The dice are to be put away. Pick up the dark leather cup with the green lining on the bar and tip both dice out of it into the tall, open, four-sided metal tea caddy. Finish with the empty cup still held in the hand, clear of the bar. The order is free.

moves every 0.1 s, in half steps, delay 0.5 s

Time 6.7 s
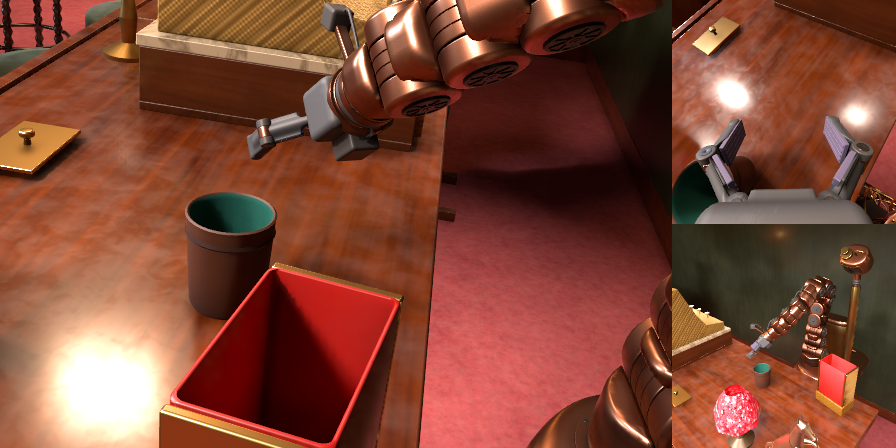C528 R501587456460567563587507548096e572510398

hold
R500492492500496500500
R499480479500490497500
R501472463499482496500
R501470452497476494500
R503474442499470493500
R503486436499468493500
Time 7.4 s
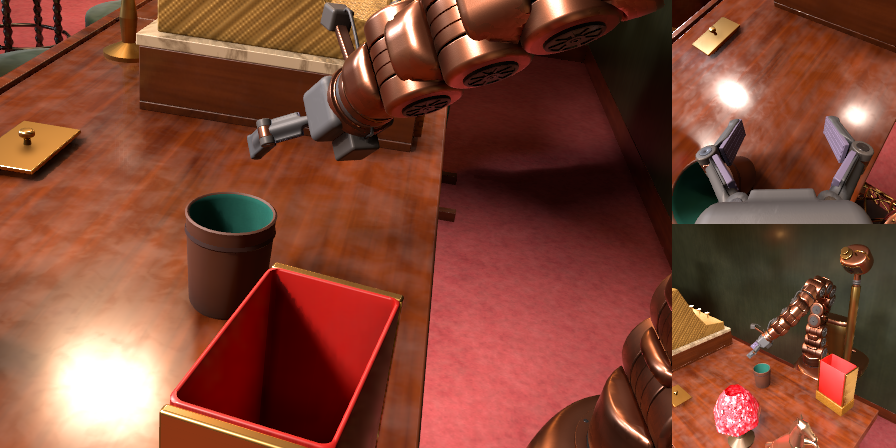C528 R501586455460567562587507549096e573510398

R504494435497468491500
R507494435497468491500
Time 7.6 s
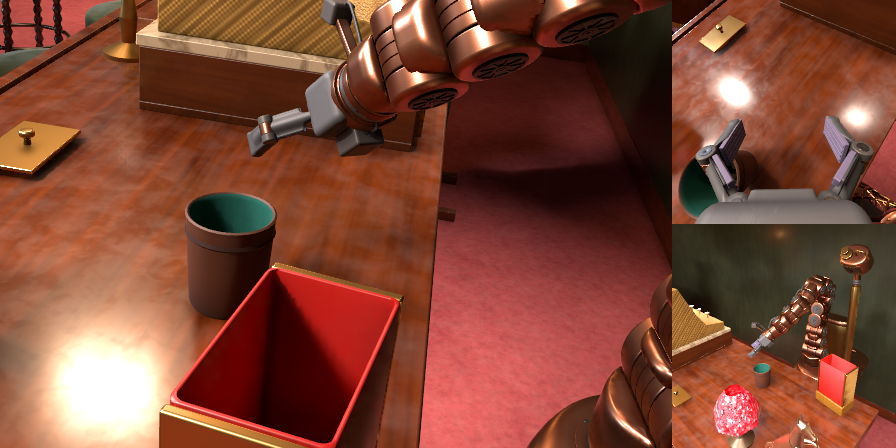C528 R501584451457568559584506554096e577508400

R506490434497466491500
R505488432497466491500
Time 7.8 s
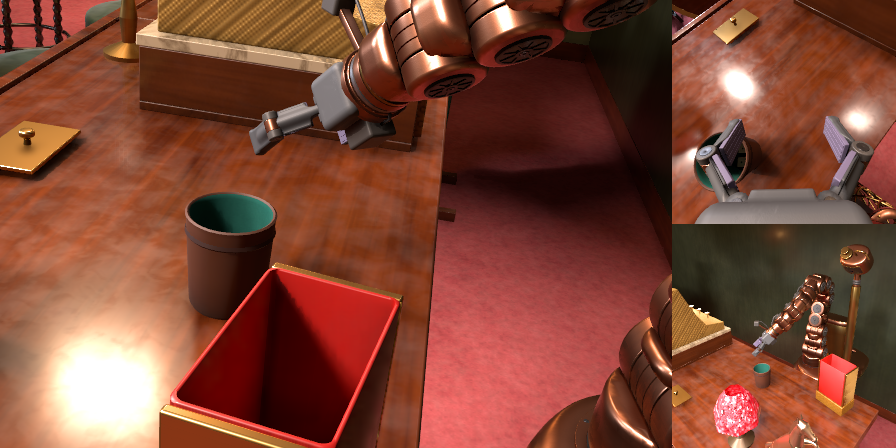C528 R502580445452569554578504563096e583506403

R500490436496468493500
R497496442497472494500
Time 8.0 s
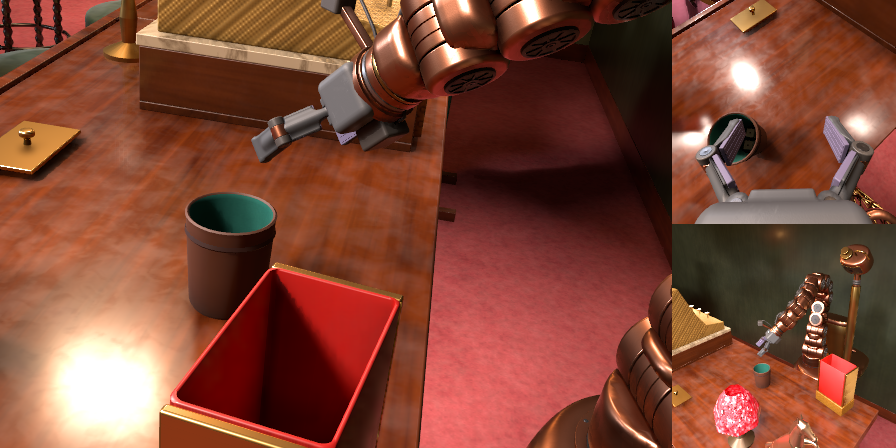C528 R502580438448571548570503571096e587506405

R491504459497476494500
R488514478499482496500
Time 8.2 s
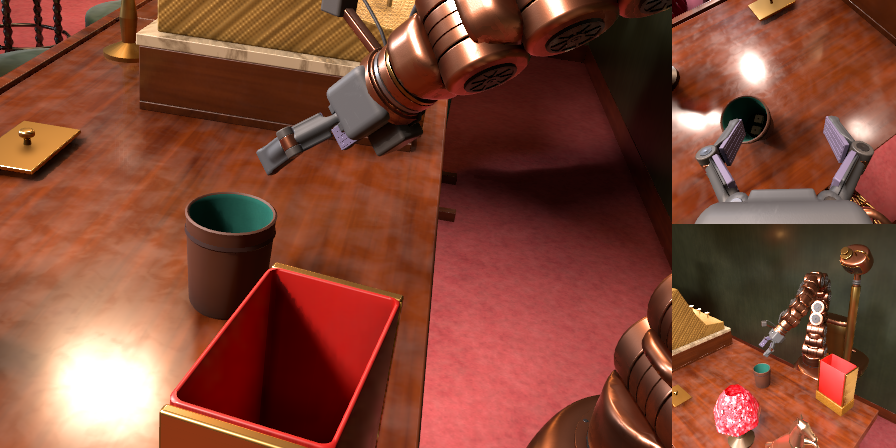C528 R503579431445572541561501579096e591505409

R489514494499490496500
R496508498499496499500
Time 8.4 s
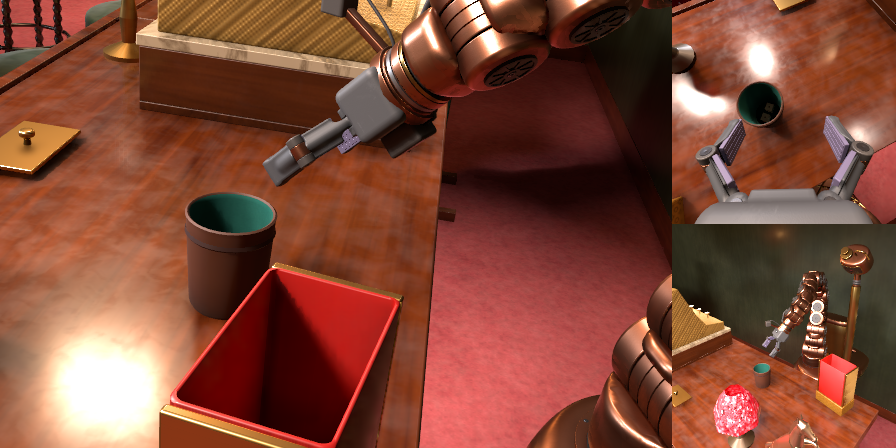C528 R503577424442574534551501586096e593505413

hold
R500500500
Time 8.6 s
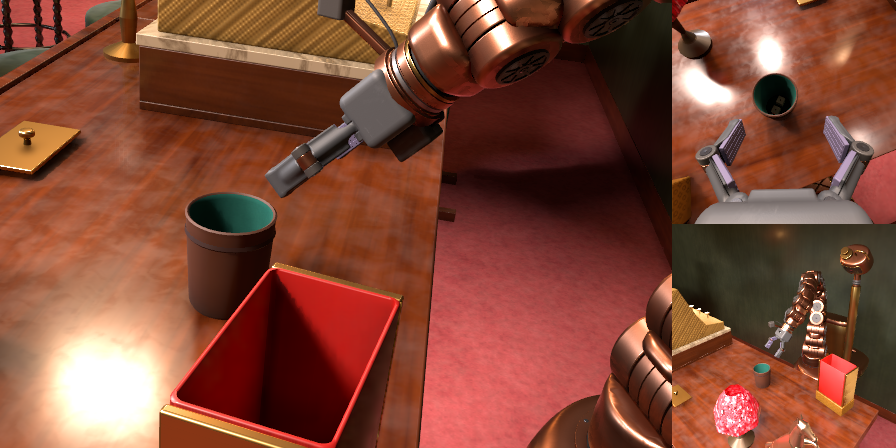C528 R502578419441575528543500590096e593505416

hold
hold
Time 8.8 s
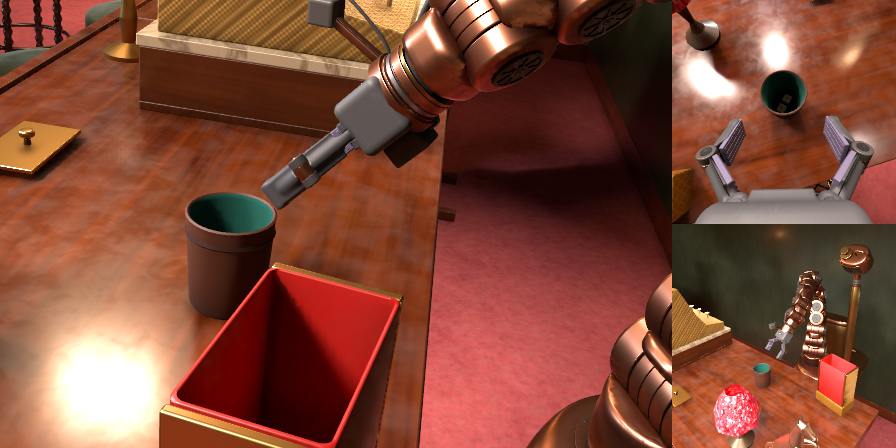C528 R501579419441576526539500592096e591506417

R500502500
R500518503
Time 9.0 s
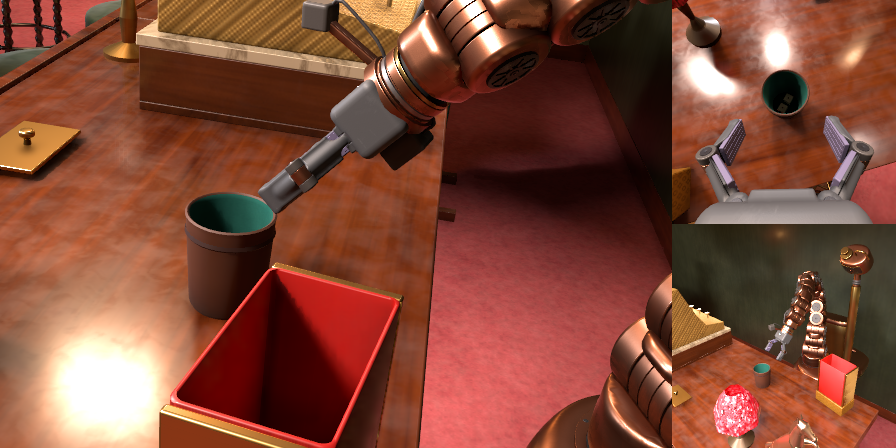C528 R501579419440576525539500592096e591506418

R496534507
R483548511
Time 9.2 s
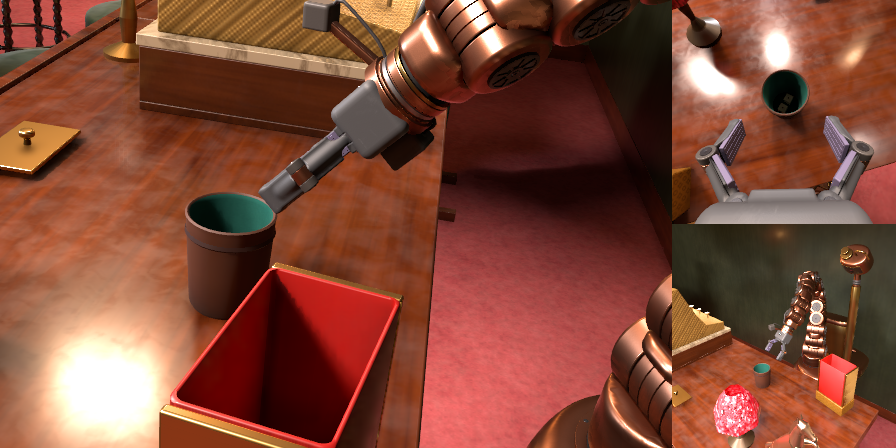C528 R501579419440576525539500592096e591506418

R470552515
R461554517
R460552519
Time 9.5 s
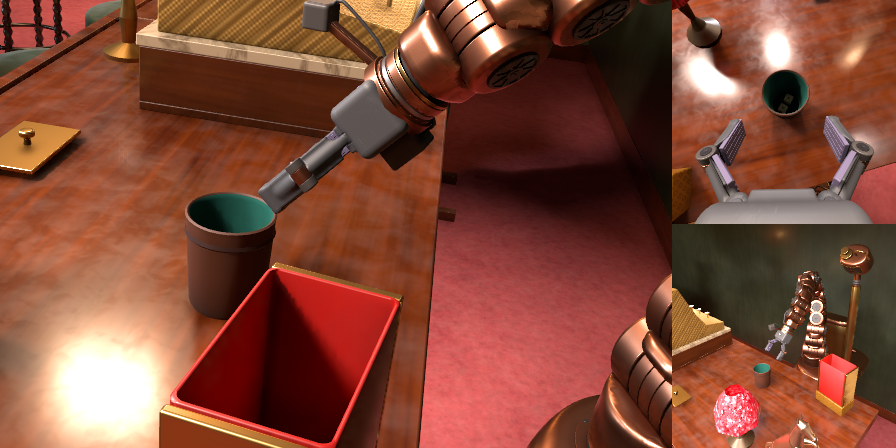C528 R501580419440576525539500592096e591506417

R463548516
R466544513
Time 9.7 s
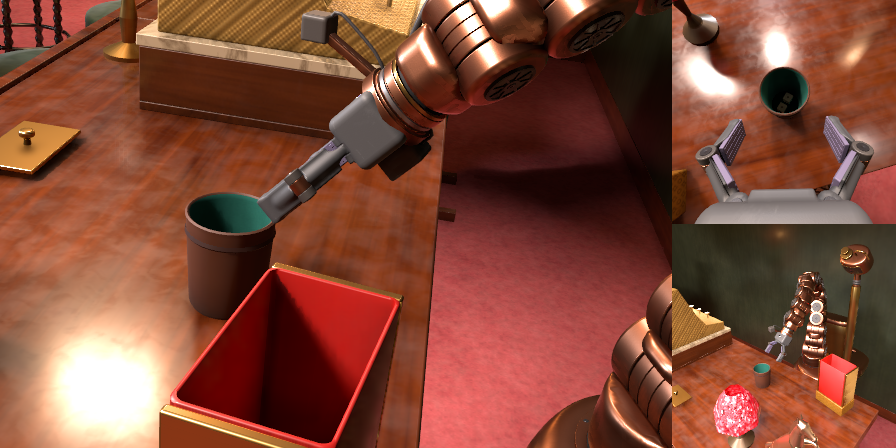C528 R500584419440576525539500592096e588507415

R473536515
R477528511
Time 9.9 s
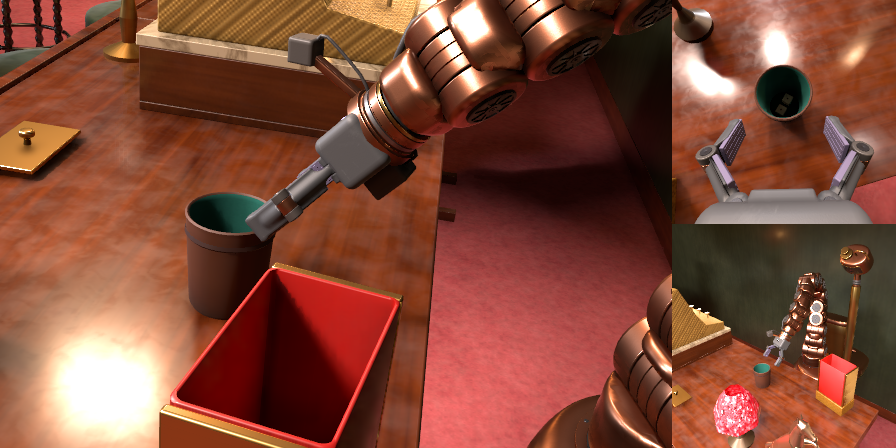C528 R496590421441577525539500592096e581509412

R486520508
R491510503501498501469
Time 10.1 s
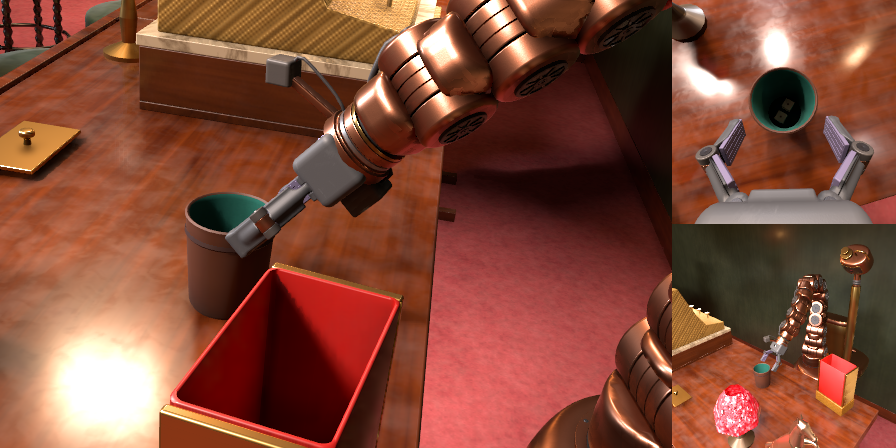C528 R492596423441577525539500592096e575511410

R496504501
R499502501500500500500
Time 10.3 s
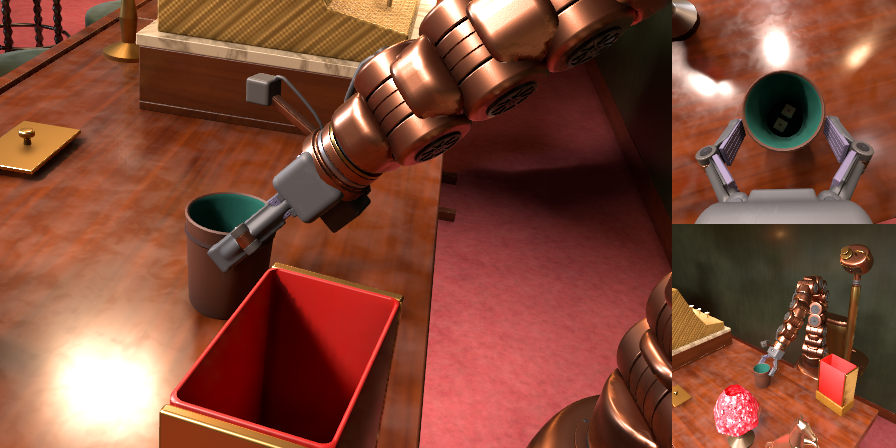C528 R489600424441577525539500592096e570512408

R499502501
hold
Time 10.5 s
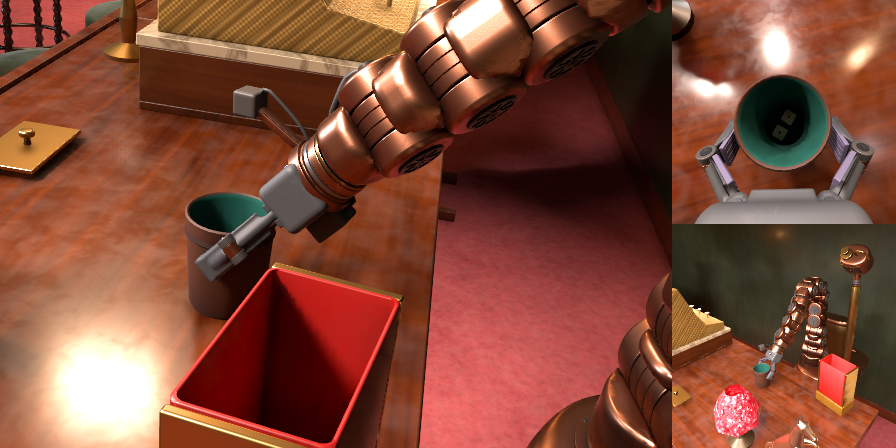C528 R487603426441577525539500592096e567513407

hold
hold
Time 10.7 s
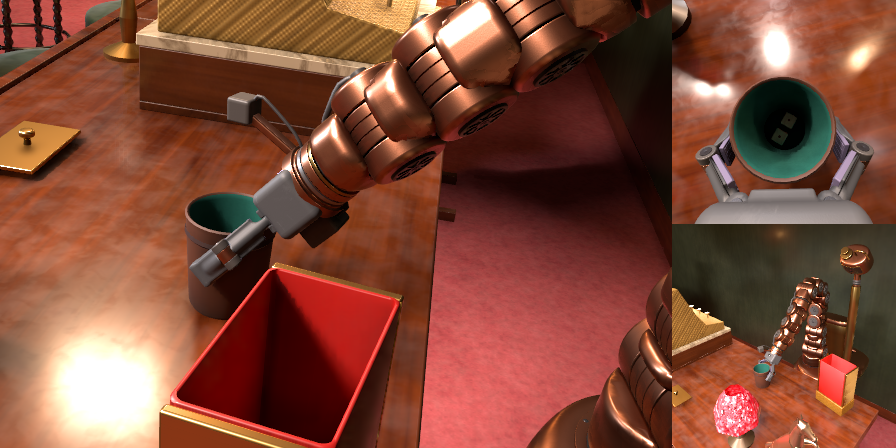C528 R486604426440576525539500592094e566514406

hold
R500486500
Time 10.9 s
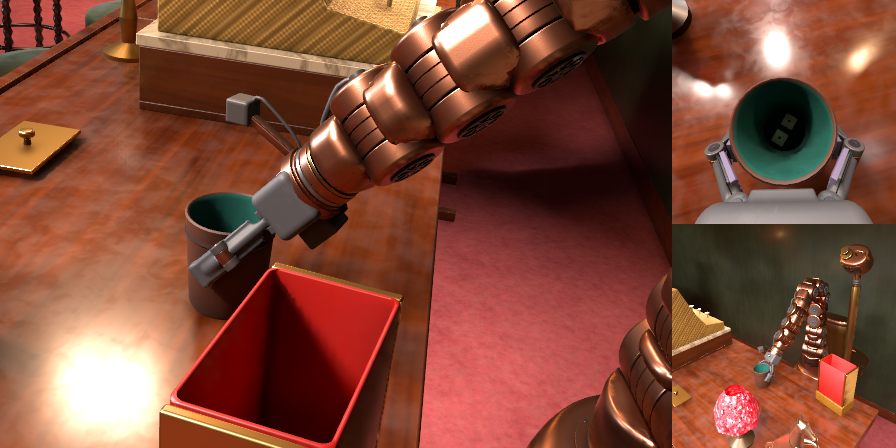C528 R486604426441576525539500592083e566514406

R501466499
R504440493499500501500
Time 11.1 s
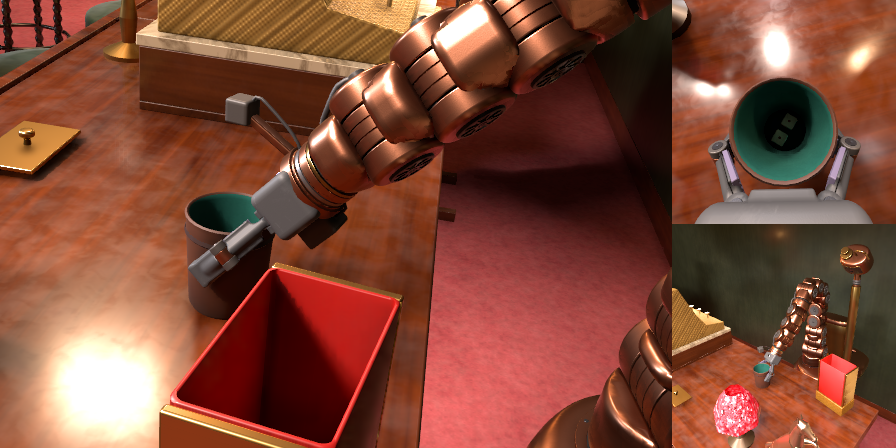C528 R486604426441576525539500592083e566514406

R509422486
R519408476497500500500
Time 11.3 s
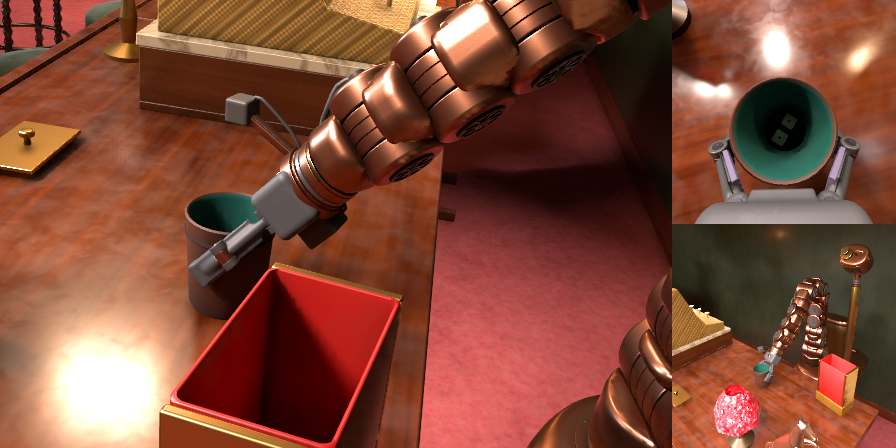C528 R486604426441576525539500592083e566514406

R528404465497500500500
R541406453497502500500
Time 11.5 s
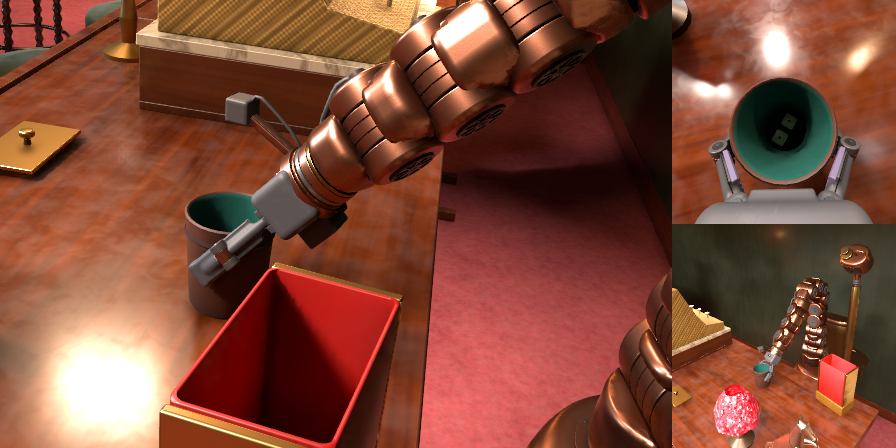C528 R486602426441577525539500592082e568512409

R545414443497502500500
R553424436496502498500
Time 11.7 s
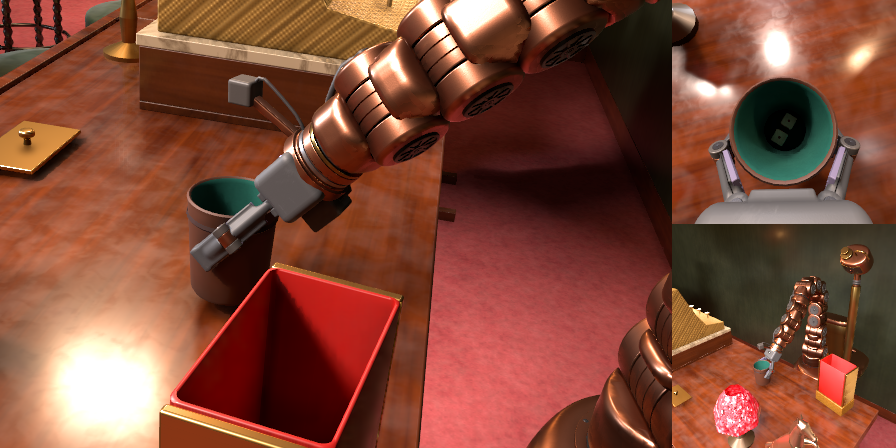C528 R487595425440576524538501592082e573510414

R558434431496500498500
R563442424496500498500
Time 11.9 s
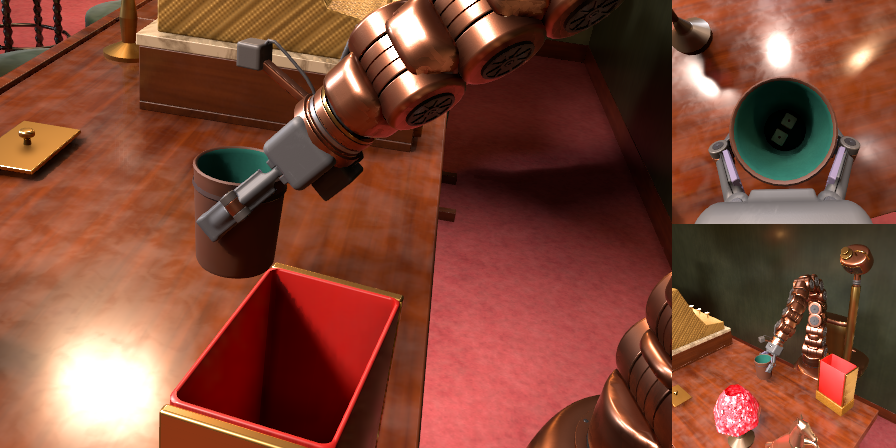C528 R489586422440577523538502592082e580507419

R564448422496502498500
R564458422496502498500
